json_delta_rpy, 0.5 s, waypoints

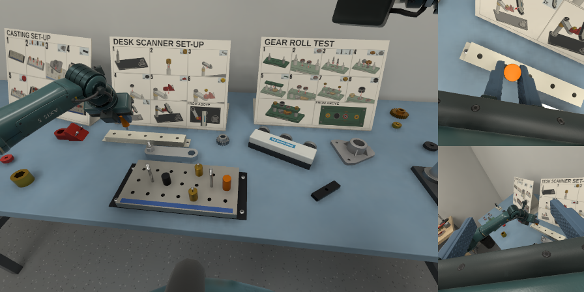R 370 -86 473, 71 70 -7, 68 -70 -22, 110. L 694 217 96, 54 -2 -84, -4 -100 0, 20. Base. Camera 112 -10 481, 73 -9 -67, -12 -99 0

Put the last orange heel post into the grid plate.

{"right": {"position": {"x": -0.1, "y": 0.1, "z": 0.0}}, "left": {"position": {"x": -114.3, "y": -33.5, "z": 27.3}, "rotation": {"roll": -0.2, "pitch": 0.1, "yaw": -16.3}, "grip": 0.00}, "base": {"forward": -0.1, "left": 0.1, "turn_left": 0.0}}
